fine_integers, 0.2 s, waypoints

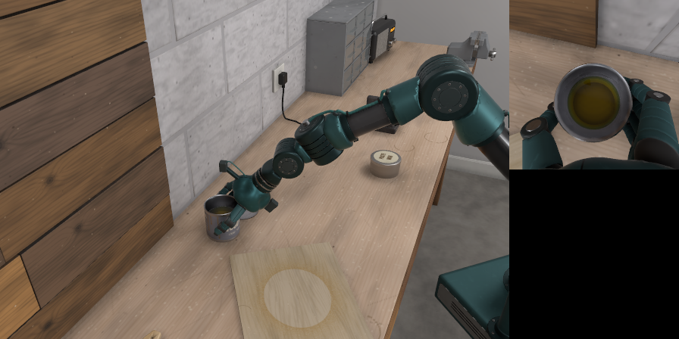R 390 694 48, 31 59 -75, 88 -47 0, 79, tips 0 -51 144, 35 41 146, 12 47 146, -12 47 146, -35 40 146. Camera -575 913 799, 81 -26 -53, -32 -95 -3
38998,69384,4796,-22641,-13528,-8564,7935,0,-5068,14424,3455,4060,14647,1152,4694,14637,-1151,4680,14643,-3454,4030,14648

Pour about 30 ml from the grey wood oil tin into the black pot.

39997,68090,7559,-22617,-13511,-8582,6477,0,-1721,13924,3454,2726,14460,1151,3244,14539,-1152,3229,14547,-3455,2583,14458
